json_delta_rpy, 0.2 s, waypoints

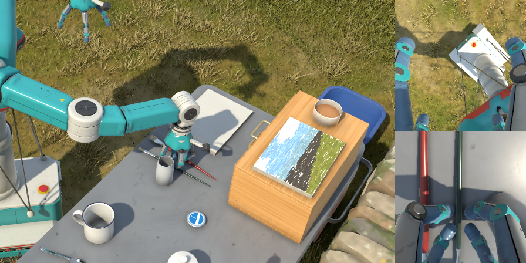R 585 -429 31, -7 -8 -99, -100 -5 7, 22, tips 0 -19 121, 16 0 121, 0 16 121, -16 0 121. L 350 -55 279, 0 0 -100, 0 -100 0, 126, tips 0 73 123, 73 0 123, 0 -73 123, -73 0 123. Camera 232 -1718 1521, 21 67 -71, 97 -21 10

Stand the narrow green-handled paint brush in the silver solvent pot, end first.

{"right": {"position": {"x": -0.7, "y": 0.5, "z": -10.7}, "rotation": {"roll": 0.0, "pitch": 0.1, "yaw": 0.0}, "grip": 0.24, "thumb": {"thumb_x": 0.0, "thumb_y": -2.7, "thumb_z": 1.9}, "index": {"index_x": 6.3, "index_y": 0.0, "index_z": 2.5}, "middle": {"middle_x": 0.0, "middle_y": 6.2, "middle_z": 2.5}, "ring": {"ring_x": -6.2, "ring_y": 0.0, "ring_z": 2.4}}, "left": {"position": {"x": 0.1, "y": -0.3, "z": 0.0}}}
